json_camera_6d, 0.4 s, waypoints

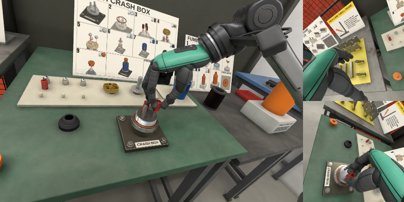R 16 2 319, -27 81 51, -96 -26 -9, 7, tips 14 34 125, 24 56 126, 6 56 126, -10 42 59, -22 40 54. L -233 -112 14, -27 81 52, 61 56 -56, 96, tips 15 12 123, 21 -106 124, 4 -106 125, -13 -107 122, -28 -104 102. Base. Head -42 14. Camera 265, 27 -81 -52
{"right": {"position": [0.016, 0.002, 0.319], "rotation": [-0.062, 0.517, -0.853, -0.960, -0.265, -0.091], "gripper": 0.007, "thumb": [0.014, 0.034, 0.125], "index": [0.024, 0.056, 0.126], "middle": [0.006, 0.056, 0.126], "ring": [-0.010, 0.042, 0.059], "little": [-0.022, 0.040, 0.054]}, "left": {"position": [-0.233, -0.112, 0.014], "rotation": [0.744, -0.161, 0.649, 0.610, 0.561, -0.560], "gripper": 0.096, "thumb": [0.015, 0.012, 0.123], "index": [0.021, -0.106, 0.124], "middle": [0.004, -0.106, 0.125], "ring": [-0.013, -0.107, 0.122], "little": [-0.028, -0.104, 0.102]}, "base": [0.000, 0.000, 0.000], "head": [-0.732, 0.243]}

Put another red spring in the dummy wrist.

{"right": {"position": [0.016, 0.002, 0.319], "rotation": [-0.062, 0.517, -0.854, -0.960, -0.265, -0.091], "gripper": 0.014, "thumb": [0.014, 0.030, 0.125], "index": [0.023, 0.060, 0.126], "middle": [0.006, 0.060, 0.126], "ring": [-0.010, 0.042, 0.059], "little": [-0.022, 0.040, 0.054]}, "left": {"position": [-0.233, -0.112, 0.014], "rotation": [0.744, -0.161, 0.649, 0.610, 0.561, -0.560], "gripper": 0.096, "thumb": [0.015, 0.012, 0.123], "index": [0.021, -0.106, 0.124], "middle": [0.004, -0.106, 0.125], "ring": [-0.013, -0.107, 0.122], "little": [-0.028, -0.104, 0.102]}, "base": [0.000, 0.000, 0.000], "head": [-0.732, 0.243]}
